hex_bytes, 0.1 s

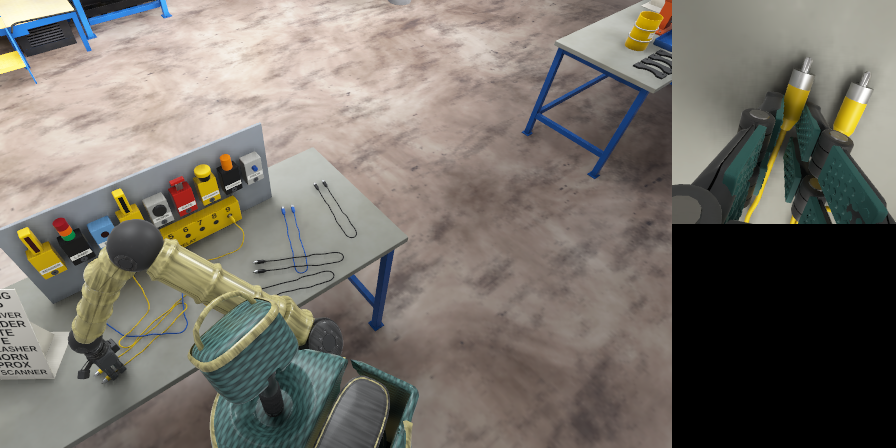R -704 1415 573, 0 100 0, -78 0 63, 13. Base. Camera 1433, 1 76 65, 100 -1 0

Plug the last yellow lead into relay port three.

8008017AA800800800FFF800800800
